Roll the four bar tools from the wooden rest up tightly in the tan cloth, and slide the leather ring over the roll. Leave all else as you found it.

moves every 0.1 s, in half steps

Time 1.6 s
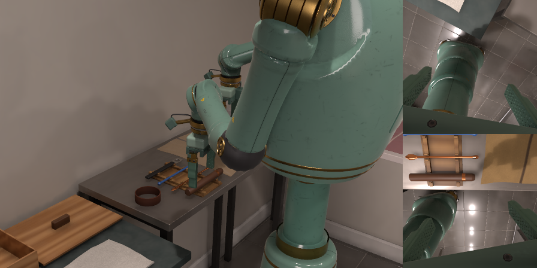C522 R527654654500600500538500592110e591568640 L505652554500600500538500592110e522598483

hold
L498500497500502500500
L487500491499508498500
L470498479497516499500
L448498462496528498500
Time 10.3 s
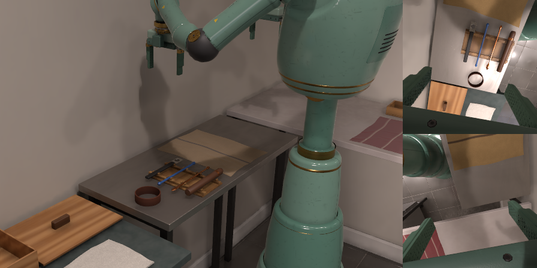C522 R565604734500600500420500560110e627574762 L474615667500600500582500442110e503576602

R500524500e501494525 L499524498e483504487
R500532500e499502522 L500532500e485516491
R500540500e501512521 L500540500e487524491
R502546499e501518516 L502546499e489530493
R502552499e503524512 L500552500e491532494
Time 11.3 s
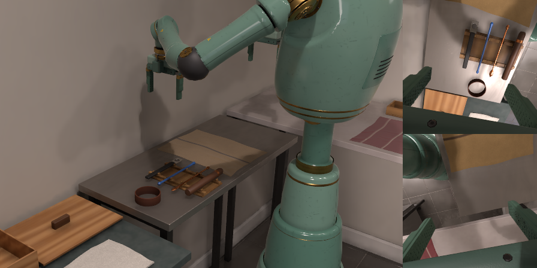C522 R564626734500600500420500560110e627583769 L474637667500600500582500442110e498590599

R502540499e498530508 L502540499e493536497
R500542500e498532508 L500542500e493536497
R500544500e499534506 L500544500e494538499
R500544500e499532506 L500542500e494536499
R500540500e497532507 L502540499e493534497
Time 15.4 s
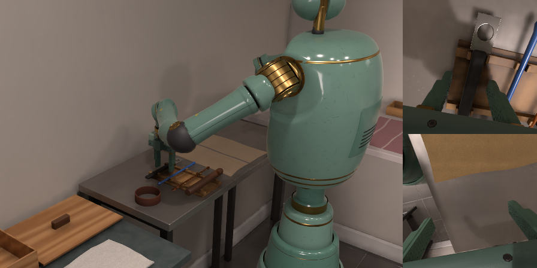C522 R564681734500600500420500560110e621626779 L474706669500600500581500441052e491644599

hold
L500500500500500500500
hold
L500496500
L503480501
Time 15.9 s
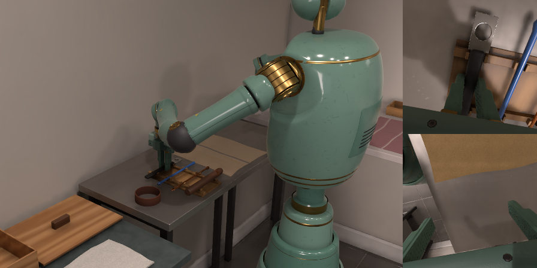C522 R564681734500600500420500560110e621626779 L474706669500600500581500441017e491644599

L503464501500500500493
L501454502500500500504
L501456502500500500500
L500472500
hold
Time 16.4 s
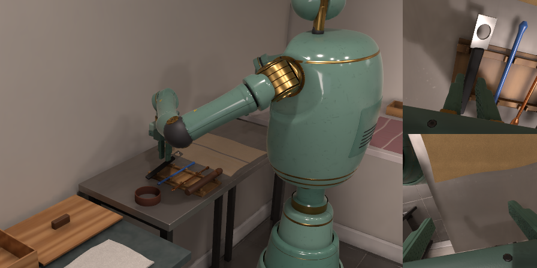C522 R564681734500600500420500560110e621626779 L474696669500600500581500441018e489639598

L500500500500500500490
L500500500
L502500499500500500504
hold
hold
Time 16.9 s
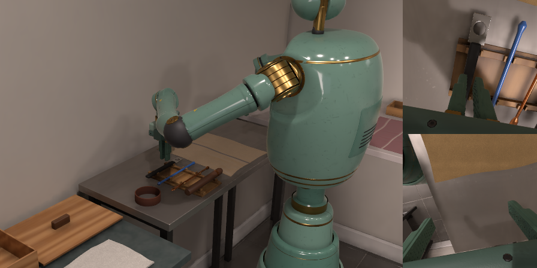C522 R564681734500600500420500560110e621626779 L475697669500600500581500441011e489639598

hold
L500500500500500500535
hold
hold
hold
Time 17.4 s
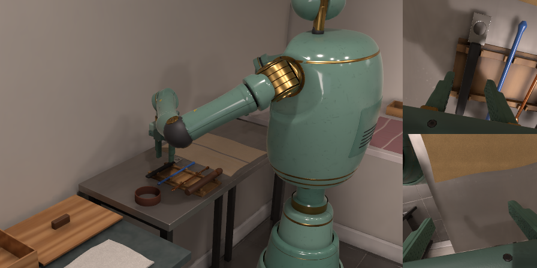C522 R564681734500600500420500560110e621626779 L474697669500600500581500441046e489640598

L499504503
L500516507500502500500
L501528509
L503534505
L501534502
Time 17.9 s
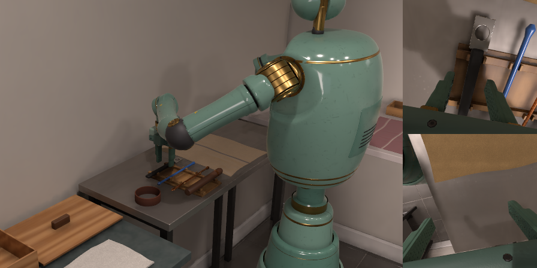C522 R564681734500600500420500560110e621626779 L475703671500600500580499440046e490642600

L500532500
L502524499
hold
hold
hold
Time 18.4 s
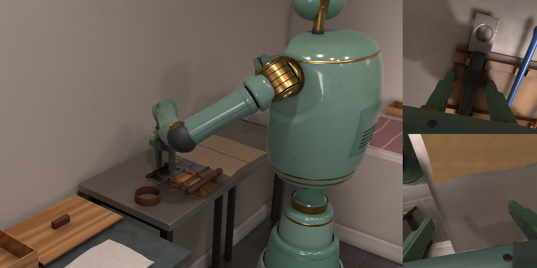C522 R564681734500600500420500560110e621626779 L475707670500600500580500440046e491644600

L500500500500500500463
hold
hold
hold
L500488500
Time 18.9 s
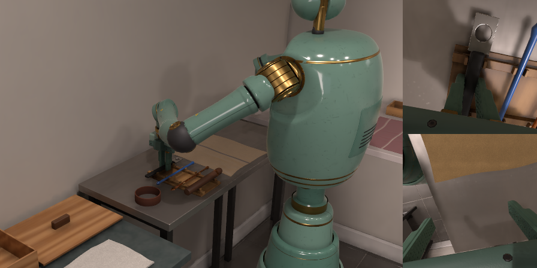C522 R564681734500600500420500560110e621626779 L475707670500600500580500440017e491644600

L499472498
L499458498
L500452500
L500462500500500500500
L502480499
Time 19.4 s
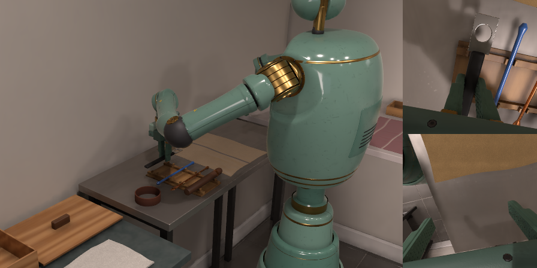C522 R564681734500600500420500560110e621626779 L474697670500600500580500440017e489640599

hold
hold
hold
L520498521
L543498542
L570498563
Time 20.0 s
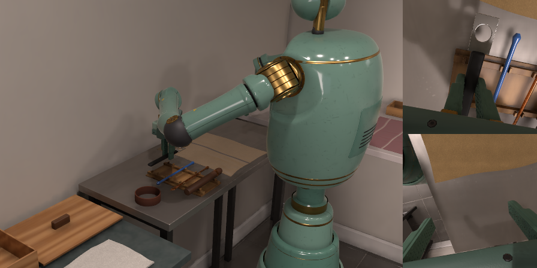C522 R564681734500600500420500560110e621626779 L478697674500600500580500440017e489641603

L588496577500502500500
L594496585e514520586
L593496588
L595496587
L597494588
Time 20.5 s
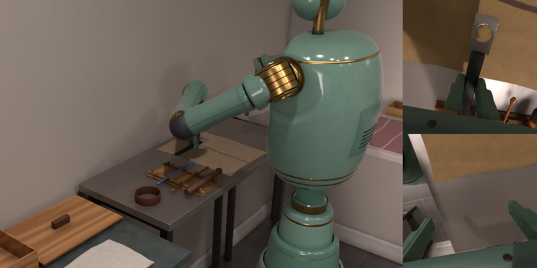C522 R564681734500600500420500560110e621626779 L502696696500600500580500440017e492644625

L597496588500502500500
L590502583
L564532557e549524556
L534560528
L513562506
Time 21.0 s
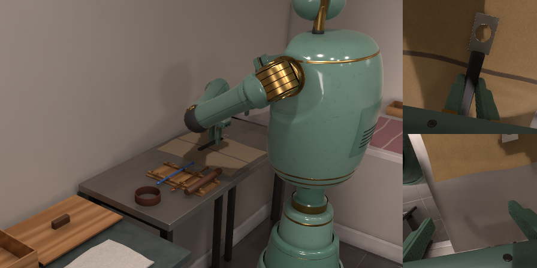C522 R565681734500600500420500560110e621626779 L521702714500600499579499439017e503648644

L504544500
L501522497
hold
hold
hold
hold
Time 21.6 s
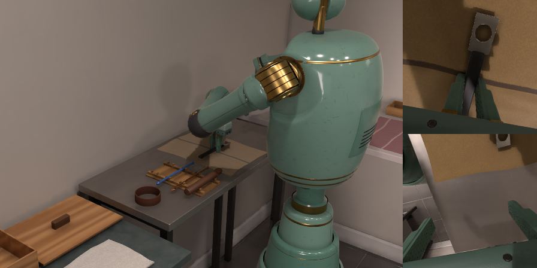C522 R564681734500600500420500560110e621626779 L521708714500600500579500439017e506651643

L502500499500500500514
L502500499500500500507
hold
hold
L500494500
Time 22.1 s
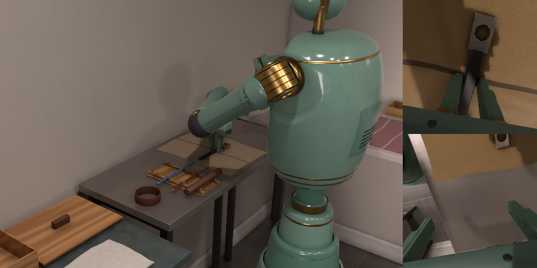C522 R564681734500600500420500560110e621626779 L521708714500600500579500439024e506651643

L501474502
L499452498
L482436476500500500505
L464434450
L446454425500498500500
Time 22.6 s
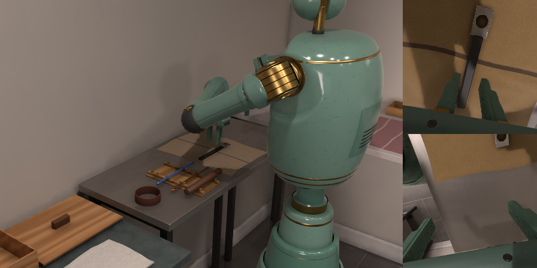C522 R565681734500600500420500560110e621626779 L518696709500600500579500439029e499645639

L434480409500498500504
L431494401e465496395
L431496401499498498504e474494394
L432494399e478488393
L434494398497498499503e484482392
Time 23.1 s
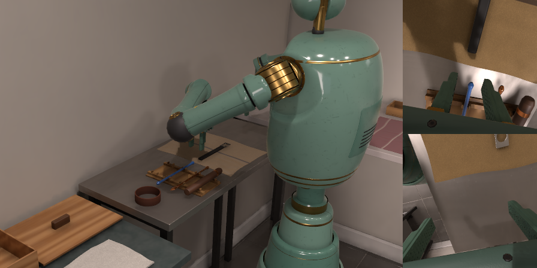C522 R564681734500600500420500560110e621626779 L500693685500600501580501440037e490642612

L435496399
L435498404
L447500420
L460500440
L477500467
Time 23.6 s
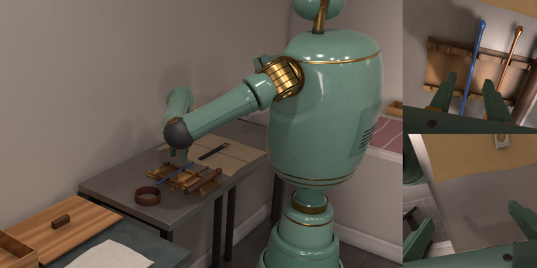C522 R564681734500600500420500560110e621626779 L486693662500600500580500440040e489637590

L491500489500498500505
hold
hold
L502498499500500500497
hold
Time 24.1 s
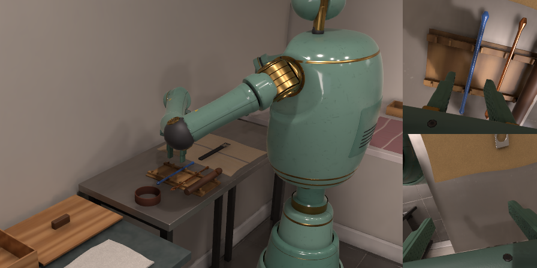C522 R564681734500600500420500560110e621626779 L485693661500600500581500441042e489637588

hold
L500500500
hold
L502502499
L503514498
L502530496
L502542496500498500500
